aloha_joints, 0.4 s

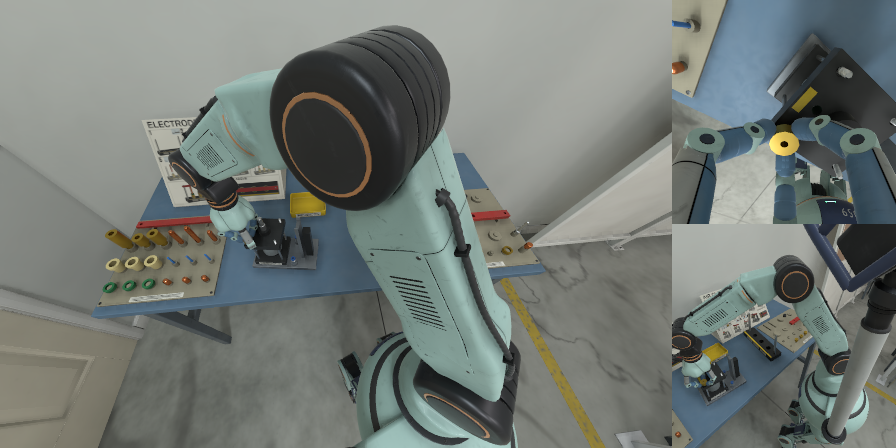R joints -32 24 95 -5 55 142, 429 268 1009, 0 1 -100, -30 -95 -1, 19, tips 0 -17 146, 15 8 146, -16 11 146. Torso joints 280. Base. Head -24 54. Camera 39 180 1520, 53 -24 -81, -41 -91 0
[-0.554, 0.418, 1.658, -0.079, 0.952, 2.471, 0.13, 0.000, -0.017, 0.146, 0.015, 0.008, 0.146, -0.016, 0.011, 0.146, 0.280, 0.000, 0.000, 0.000, -0.419, 0.948]

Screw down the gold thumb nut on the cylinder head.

[-0.556, 0.418, 1.659, -0.080, 0.952, 2.468, 0.18, 0.000, -0.021, 0.146, 0.018, 0.010, 0.146, -0.019, 0.013, 0.146, 0.280, 0.000, 0.000, 0.000, -0.419, 0.948]
